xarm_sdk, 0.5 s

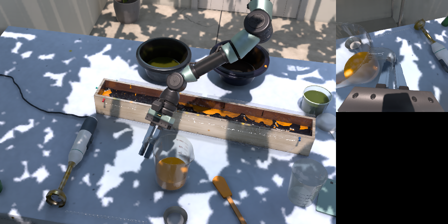R 624 -276 87, 69 -28 -67, -40 -92 -2, 10. Camera 1489 -66 1143, -70 -11 -70, -17 98 1
arm.set_servo_cartesian([624.1, -276.4, 87.0, -178.4, -47.8, -24.7])
arm.set_gripper_position(103)

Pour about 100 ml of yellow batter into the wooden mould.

arm.set_servo_cartesian([624.0, -275.8, 114.6, -177.2, -48.0, -25.7])
arm.set_gripper_position(0)
